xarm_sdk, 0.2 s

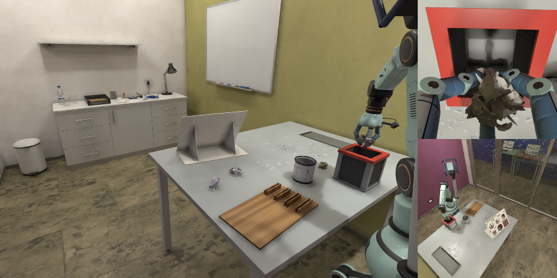R 247 -297 194, 0 0 -100, 51 86 0, 17, tips 0 -17 146, 14 8 146, -14 8 146. Base. Camera -164 864 594, 77 -53 -36, -56 -83 1
arm.set_servo_cartesian([247.1, -297.0, 194.3, -179.9, 0.3, 149.7])
arm.set_gripper_position(103)
arm.move_thumb(0.0, -17.1, 145.9)
arm.move_index(14.3, 8.1, 145.8)
arm.move_middle(-14.0, 8.1, 145.7)
base.move(0.0, 0.0, 0.0)

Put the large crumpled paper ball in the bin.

arm.set_servo_cartesian([242.1, -290.9, 179.3, -180.0, -0.3, 148.8])
arm.set_gripper_position(102)
arm.move_thumb(0.0, -16.4, 146.1)
arm.move_index(13.6, 8.4, 145.9)
arm.move_middle(-13.8, 7.8, 145.6)
base.move(-0.1, 0.0, 0.0)
